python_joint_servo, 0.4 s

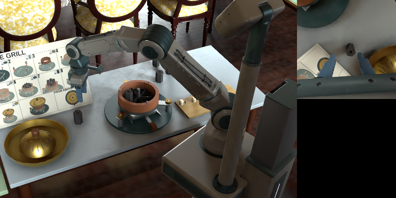R joints -42 40 -25 82 17 62 -21, 582 261 145, 0 -1 -100, -59 81 -1, 50. Torso joints 481. Base. Camera -562 1066 1259, 53 -56 -63, -71 -71 3
arm.servo_j([-0.740, 0.696, -0.432, 1.433, 0.299, 1.085, -0.372])
arm.gripper.move(0.050)
torso.move(0.481)
base.move(0.000, 0.000, 0.000)

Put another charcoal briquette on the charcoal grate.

arm.servo_j([-0.709, 0.791, -0.362, 1.396, 0.295, 1.007, -0.544])
